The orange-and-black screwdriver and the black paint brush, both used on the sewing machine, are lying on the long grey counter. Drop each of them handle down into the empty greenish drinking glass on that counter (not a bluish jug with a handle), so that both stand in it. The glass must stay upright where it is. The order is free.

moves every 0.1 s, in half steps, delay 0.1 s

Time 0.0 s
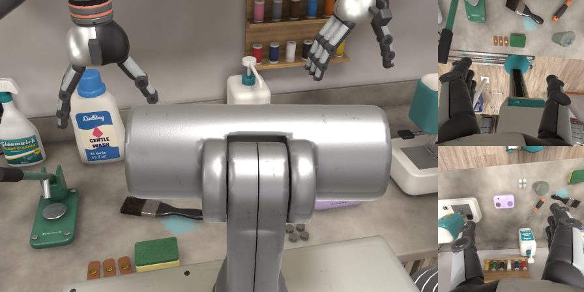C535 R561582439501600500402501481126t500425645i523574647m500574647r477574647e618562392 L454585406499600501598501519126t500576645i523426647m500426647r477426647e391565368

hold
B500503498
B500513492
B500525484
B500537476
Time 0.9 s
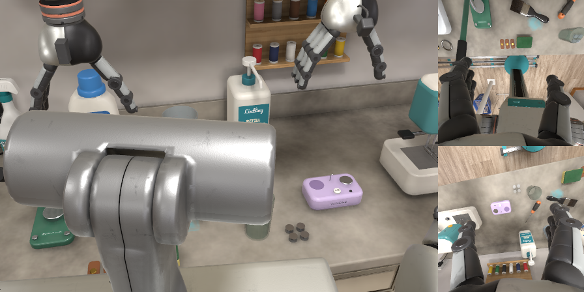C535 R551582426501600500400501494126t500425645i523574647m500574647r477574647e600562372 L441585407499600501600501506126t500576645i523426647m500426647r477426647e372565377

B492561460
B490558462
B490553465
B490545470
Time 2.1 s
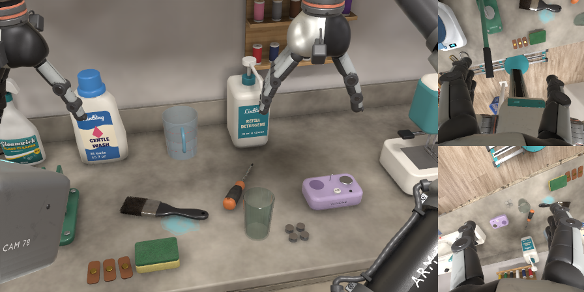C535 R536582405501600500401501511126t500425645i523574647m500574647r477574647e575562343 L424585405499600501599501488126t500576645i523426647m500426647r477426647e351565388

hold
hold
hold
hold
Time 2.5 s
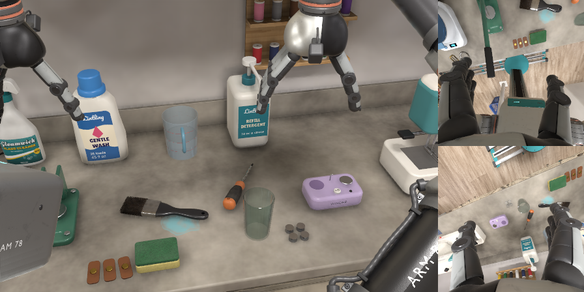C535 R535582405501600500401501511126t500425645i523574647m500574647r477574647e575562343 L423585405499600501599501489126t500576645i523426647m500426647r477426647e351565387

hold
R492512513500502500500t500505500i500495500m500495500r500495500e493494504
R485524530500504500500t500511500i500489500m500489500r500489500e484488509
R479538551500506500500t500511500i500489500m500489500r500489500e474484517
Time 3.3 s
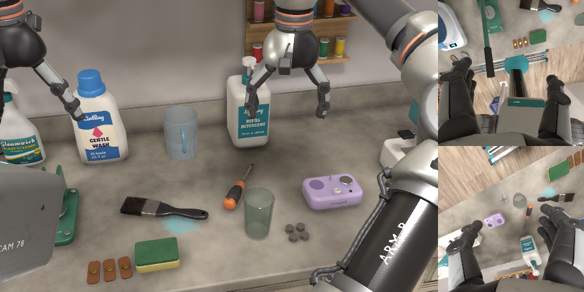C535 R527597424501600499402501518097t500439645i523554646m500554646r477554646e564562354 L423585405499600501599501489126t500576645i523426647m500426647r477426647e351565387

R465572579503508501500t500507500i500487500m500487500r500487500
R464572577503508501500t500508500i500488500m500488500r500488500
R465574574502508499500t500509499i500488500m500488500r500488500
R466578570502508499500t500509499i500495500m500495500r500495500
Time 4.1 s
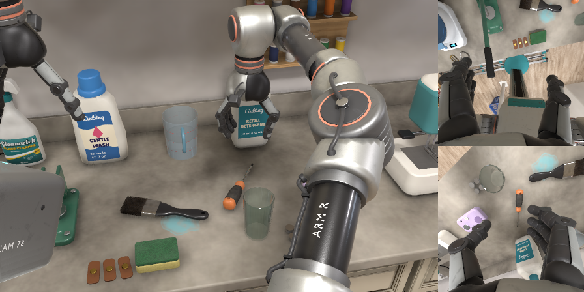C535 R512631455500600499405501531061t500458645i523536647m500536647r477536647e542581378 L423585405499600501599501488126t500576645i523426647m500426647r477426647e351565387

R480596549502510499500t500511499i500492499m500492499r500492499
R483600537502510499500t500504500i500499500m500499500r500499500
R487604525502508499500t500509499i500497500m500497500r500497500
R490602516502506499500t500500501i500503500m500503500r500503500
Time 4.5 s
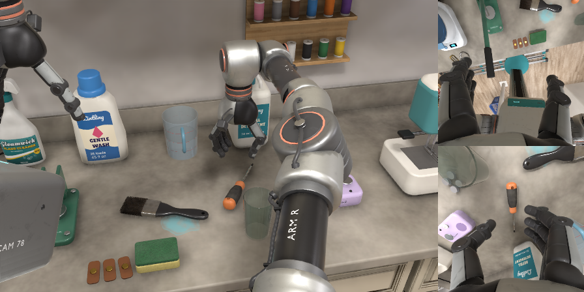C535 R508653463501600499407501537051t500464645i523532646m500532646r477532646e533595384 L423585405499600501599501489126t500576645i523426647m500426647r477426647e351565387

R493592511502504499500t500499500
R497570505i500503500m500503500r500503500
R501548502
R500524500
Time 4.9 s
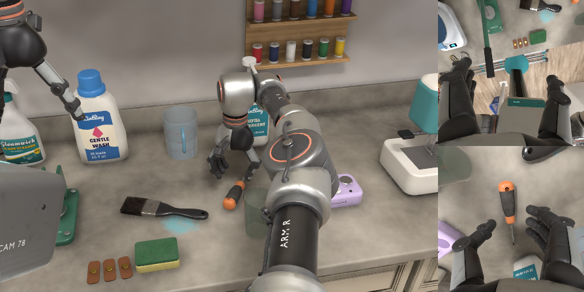C535 R508669465501600499408501539053t500464645i523535646m500535646r477535646e531604386 L423585405499600501599501488126t500576645i523426647m500426647r477426647e351565387

R499508498501502502500
hold
R500498500500500500500
R501500502
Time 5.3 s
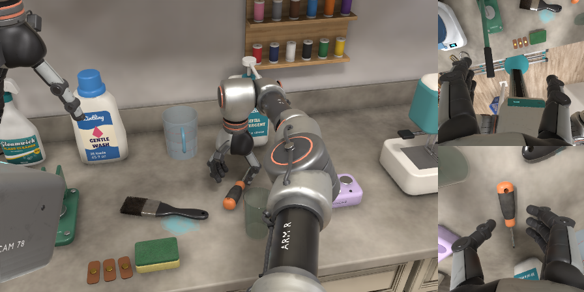C535 R508670464500600499408501540054t500463645i523535646m500535646r477535646e532604386 L423585405499600501599501488126t500576645i523426647m500426647r477426647e351565387

R503512503500498500500
R505526503
R505538503500498500500
R503544503500496500500
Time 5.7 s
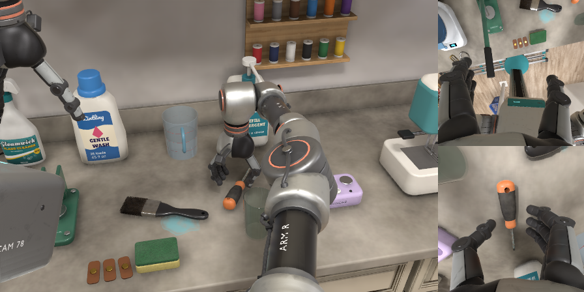C535 R509675465500600499408501538054t500463645i523535646m500535646r477535646e531608386 L423585405499600501599501489126t500576645i523426647m500426647r477426647e351565387

R501538502
R498524501
R500512500
hold
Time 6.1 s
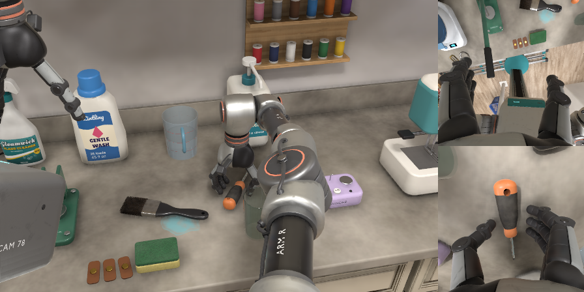C535 R508681465500600499407501537054t500463645i523535646m500535646r477535646e530611386 L423585405499600501599501488126t500576645i523426647m500426647r477426647e351565387

R500500500
hold
Rt500503500i500497500m500497500r500497500
Rt500508500i500492500m500492500r500492500
Rt500512500i500488500m500488500r500488500
Rt500512500i500488500m500488500r500488500
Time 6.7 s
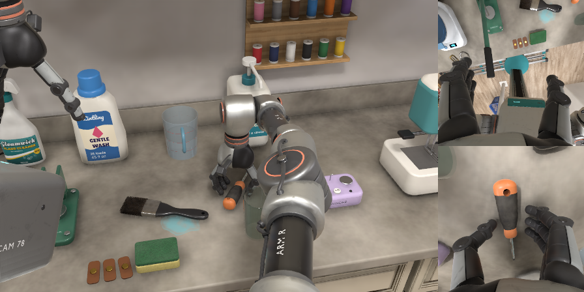C535 R508681465500600499407501537043t500469645i523529646m500529646r477529646e530611386 L423585405499600501599501489126t500576645i523426647m500426647r477426647e351565387

Rt500512500i500488500m500488500r500488500
Rt500512500i500488500m500488500r500488500
Rt500503499i500499500m500499500r500499500
Rt500513495i500494498m500496498r500496498
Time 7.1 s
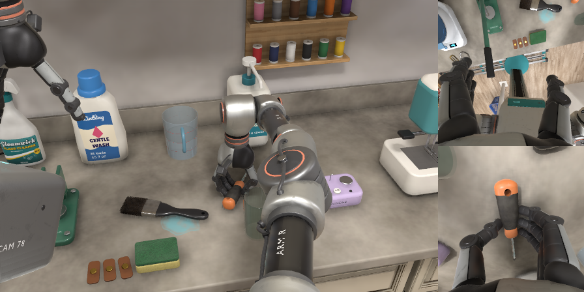C535 R508681465500600499407501537025t500476646i523520647m500519647r477518647e530611386 L423585405499600501599501489126t500576645i523426647m500426647r477426647e351565387

Rt500524488i500489495m500491495r500491495
Rt500529486i500485494m500486495r500487495
Rt500527487i500485494m500487495r500487495
Rt500528487i500482494m500485495r500485495
R500498500
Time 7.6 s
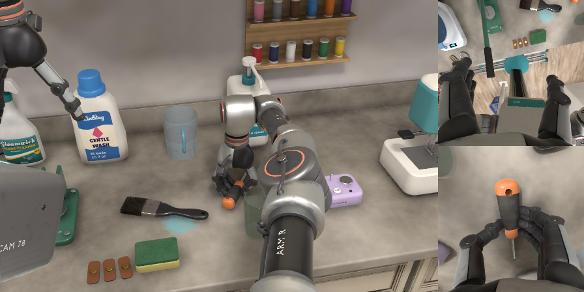C535 R509681465500600499407501537022t500479644i523521646m500519646r477519646e530611386 L423585405499600501599501489126t500576645i523426647m500426647r477426647e351565387

R498494501
R498490501
R499482503
R501472502
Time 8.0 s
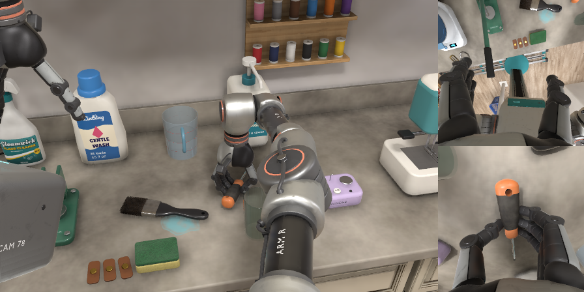C535 R508679466500600499407501537022t500479644i523520646m500519646r477518646e529610386 L423585405499600501599501488126t500576645i523426647m500426647r477426647e351565387

R501456502
R502446499
R502446499
R500454500
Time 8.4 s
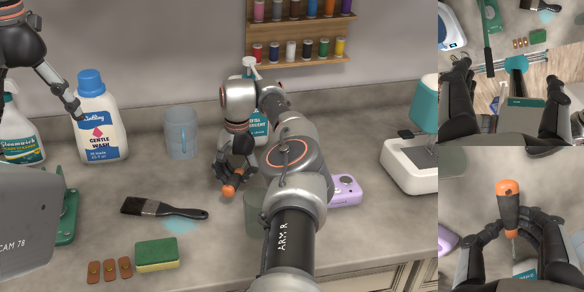C535 R509669466500600499407501537022t500479644i523520646m500519646r477518646e530605386 L423585405499600501599501488126t500576645i523426647m500426647r477426647e351565387

R498468501
R498482501
hold
hold
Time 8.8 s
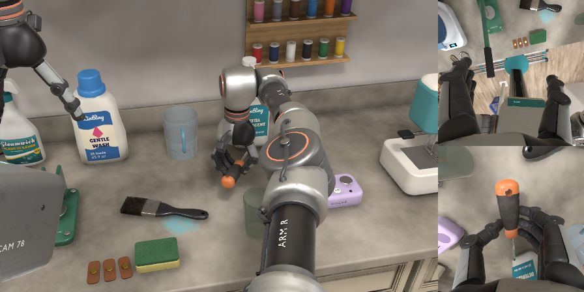C535 R508664466500600499407501537022t500479644i523520646m500519646r477518646e530602386 L423585405499600501599501489126t500576645i523426647m500426647r477426647e351565387

hold
R501482491507498502500
R505460482512494505500
R508434468520488510500
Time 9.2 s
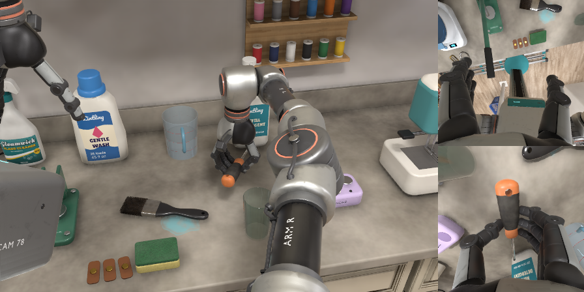C535 R509660464499600504406498535022t500479644i523520646m500519646r477518646e537598384 L423585406500600501599501489126t500576645i523426647m500426647r477426647e351565387

R511418456530484514500
R515410449537480515500
R518412446540478519500
R519422448540476521500
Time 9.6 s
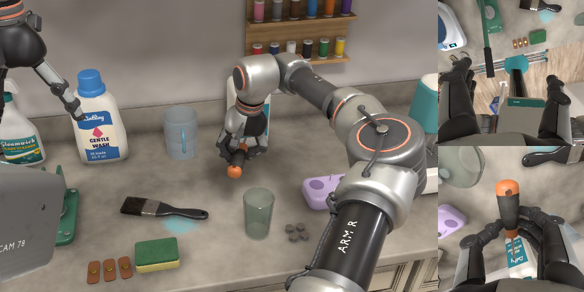C535 R511642454486595529404480518022t500479644i523520646m500519646r477518646e564586367 L423585405500600501599501488126t500576645i523426647m500426647r477426647e351565387

R520436451540476521500e602502406
R519450456542476520500e589516410
R521464460542474520500
R522478463542474520500
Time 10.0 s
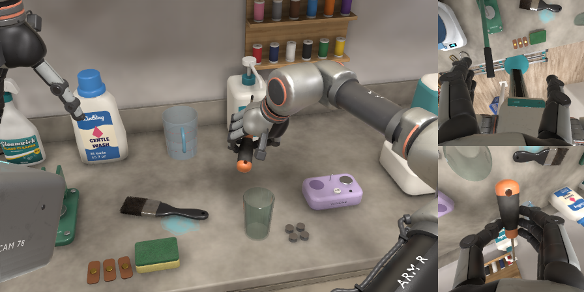C535 R515630445466578553407465491022t500479644i523520646m500519646r477518646e584589347 L423585405500600501599500489126t500576645i523426647m500426647r477426647e351565387

R521490468542474520500
R520500472542476520500
R519506475542476520500
R516512478544476519500
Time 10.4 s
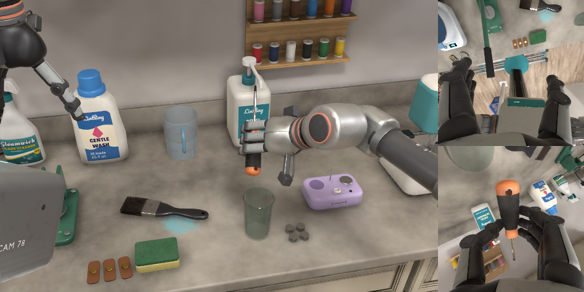C535 R519629438445552565417459462022t500479644i523520646m500519646r477518646e595604331 L423585405500600501599501489126t500576645i523426647m500426647r477426647e351565387

R516518484544476519500
R515524489542476520500
R514528491542478520500e500594466
R513528496542480518500t500527487i500482493r500486495e490594476
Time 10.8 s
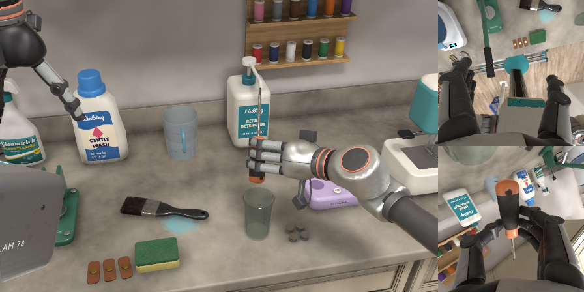C535 R521632435428523565432465436022t500479644i523520646m500519646r477518646e598624322 L423585405499600501599501489126t500576645i523426647m500426647r477426647e351565387

R510526499540482519500
R508524499533486517500
R506518500523490512500
R503508501513494506500
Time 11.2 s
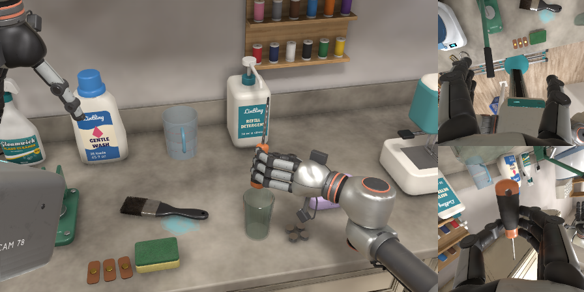C535 R523636434419500559443475422022t500479644i523520646m500519646r477518646e594640320 L423585405499600501599501488126t500576645i523426647m500426647r477426647e351565387

hold
hold
R500502500
hold
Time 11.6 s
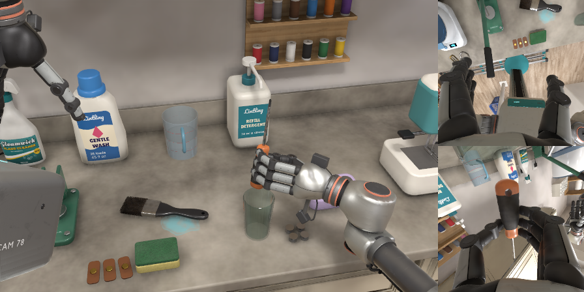C535 R523637434418498558444476421022t500479644i523520646m500519646r477518646e593642321 L423585405499600501599501489126t500576645i523426647m500426647r477426647e351565388

hold
R498502501
hold
hold
hold
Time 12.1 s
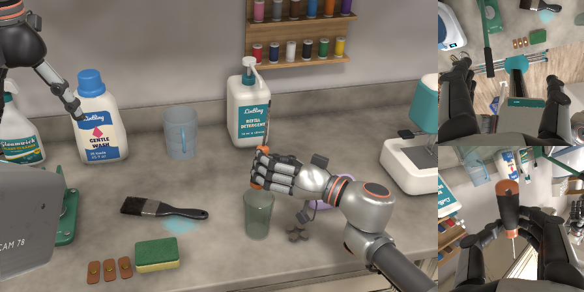C535 R523637435419498558444476421022t500479644i523520646m500519646r477518646e593642321 L423585405499600501599501488126t500576645i523426647m500426647r477426647e351565388

R500512500
R502528499
R500540500
R498548501
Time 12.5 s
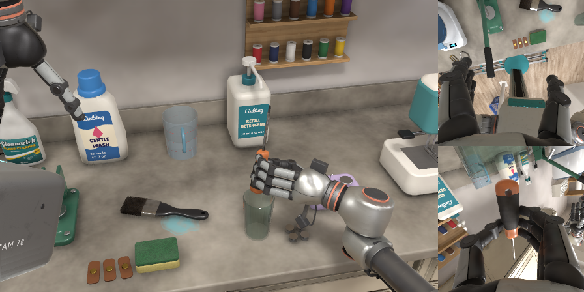C535 R523642435419498558444476421022t500479644i523520646m500519646r477518646e592645320 L423585405499600501599501488126t500576645i523426647m500426647r477426647e351565388

R500550500
R500544500
R500532500
R500522500
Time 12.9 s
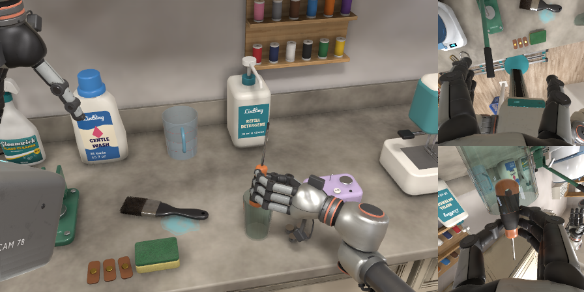C535 R523652435418498558444476421022t500479644i523520646m500519646r477518646e590649320 L423585405499600501599501489126t500576645i523426647m500426647r477426647e351565388

R499512498
hold
hold
hold
hold
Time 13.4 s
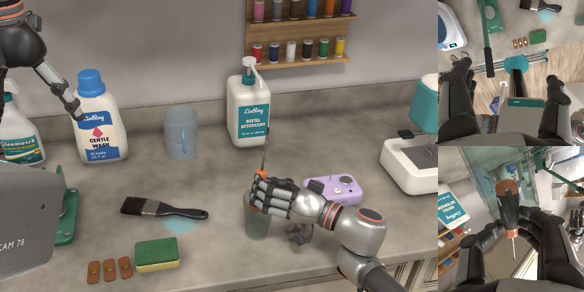C535 R523653434419498558444476421022t500479644i523520646m500519646r477518646e590650320 L423585405499600501599501489126t500576645i523426647m500426647r477426647e351565388

hold
R500498500
hold
R500498500
Ri500481492
hold
Rt500521492i500486495m500489497r500490497
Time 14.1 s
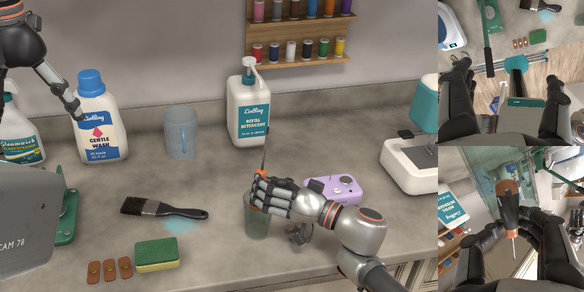C535 R523653434419498558444476421022t500479644i523520646m500519646r477518646e590650320 L423585405499600501599501488126t500576645i523426647m500426647r477426647e351565388

R500498500t500507498i500495499m500496499r500497499
R500496500t500499500i500501500m500501500r500501500
R502494499t500499500i500501500m500501500r500501500
R503494497t500499500i500502500m500502500r500502500
R507494496t500499500i500502500m500502500r500502500
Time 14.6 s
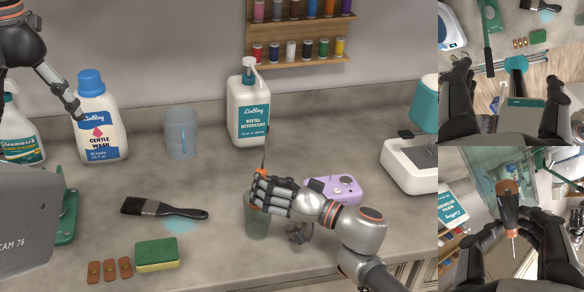C535 R523652434419498558444476421026t500477645i523522646m500520646r477520646e590649319 L423585405499600501599501488126t500576645i523426647m500426647r477426647e351565388

R512492492t500495500i500506500m500507500r500507500
R524488482t500488500i500511500m500512500r500513500
R536486474t500483500i500516500m500517500r500517500
R543482471t500480500i500518500m500519500r500519500
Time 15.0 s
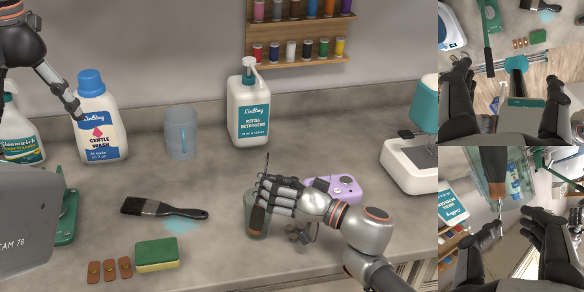C535 R527650431419498558444476421040t500471645i523529647m500528646r477528646e593646315 L423585405499600501599501489126t500576645i523426647m500426647r477426647e351565388

R541482472i500514500m500515500r500515500
R526488483t500490500i500509500
hold
R500498500m500502500
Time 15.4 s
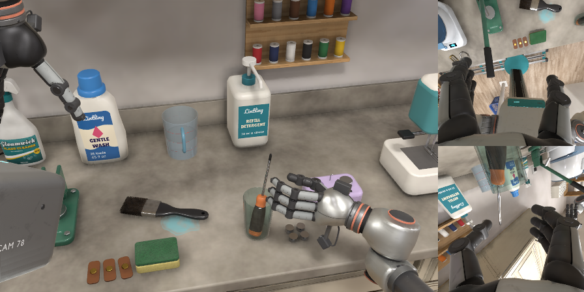C535 R534647427419498558444476421073t500454645i523545647m500544646r477544646e595643311 L423585405499600501599501488126t500576645i523426647m500426647r477426647e351565387

hold
R499498498t500499500
R501484491
R501466485499500498500
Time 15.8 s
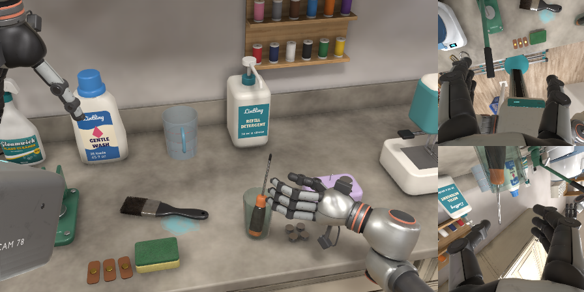C535 R534647426419498558444476421075t500453645i523546647m500546646r477545646e596642310 L423585405499600501599501489126t500576645i523426647m500426647r477426647e351565387

R492454482498498492500
R475448481497494484500
R451452486493490473500
R433462494488486464500
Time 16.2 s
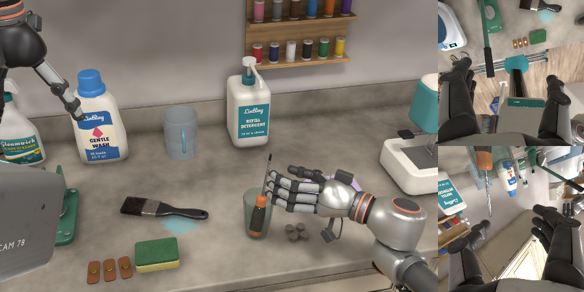C535 R531636422417506556444479420075t500453645i523546647m500546646r477545646e599632310 L423585405499600501599501488126t500576645i523426647m500426647r477426647e351565388

R419478503486484458500
R409490511487484454500
R402500517486484452500
R397508521485484452500
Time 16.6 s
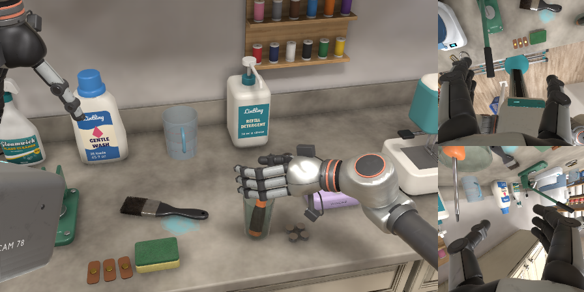C535 R512633423419537544449489415075t500453645i523546647m500546646r477545646e596623328 L423585405499600501599501488126t500576645i523426647m500426647r477426647e351565387

R392514524485484452500e445442627
R388520526486484452500e429434630
R389524528486486452500
R393528533486486452500
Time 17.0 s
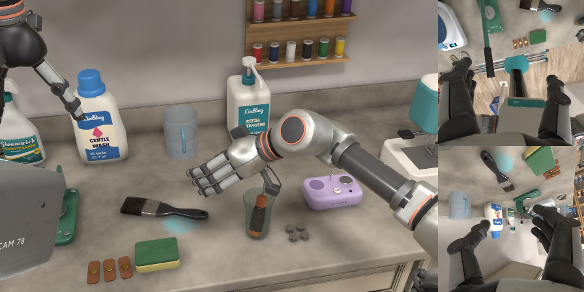C535 R488637428433568530457497410075t500453645i523546647m500546646r477545646e580610356 L423585405499600501599501489126t500576645i523426647m500426647r477426647e351565387

R397534538486486452500
R402542540486486452500
R408546547486484452500
R416552552487484454500
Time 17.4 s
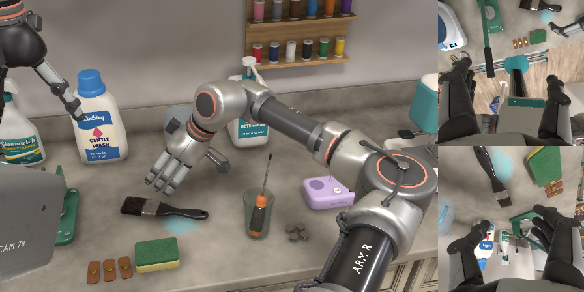C535 R467646437460590515467501406075t500453645i523546647m500546646r477545646e549600379 L423585405499600501599501488126t500576645i523426647m500426647r477426647e351565387

R429560553487486454500
R445566551490486457500
R463572541493488465500
R476574531494492475500
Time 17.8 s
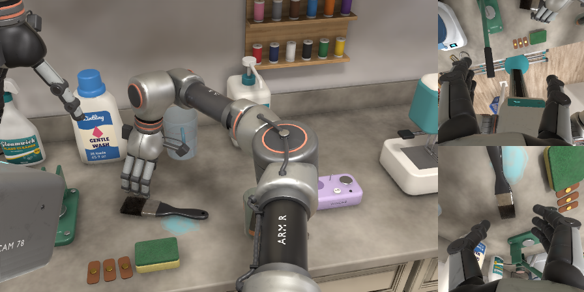C535 R453659448491600503479501402075t500453645i523546647m500546646r477545646e513601388 L423585405499600501599501488126t500576645i523426647m500426647r477426647e351565387

R488564516498496486500
R497550505
R501530502500498500500
hold
